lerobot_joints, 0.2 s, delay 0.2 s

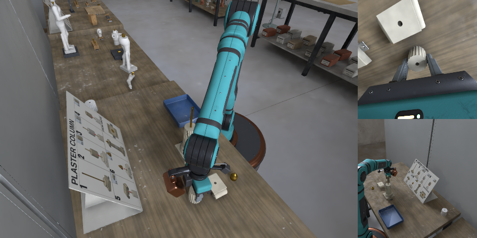R joints -24 4 112 0 64 53, 609 245 44, 0 0 -100, 48 88 0, 46. Camera 913 439 717, -54 -50 -68, -69 72 2
{"j1.pos": -24.0, "j2.pos": 3.8, "j3.pos": 112.2, "j4.pos": 0.2, "j5.pos": 63.7, "j6.pos": 52.7, "grip.pos": 42}

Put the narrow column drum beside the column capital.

{"j1.pos": -24.0, "j2.pos": 3.8, "j3.pos": 112.1, "j4.pos": 0.2, "j5.pos": 63.9, "j6.pos": 52.8, "grip.pos": 64}
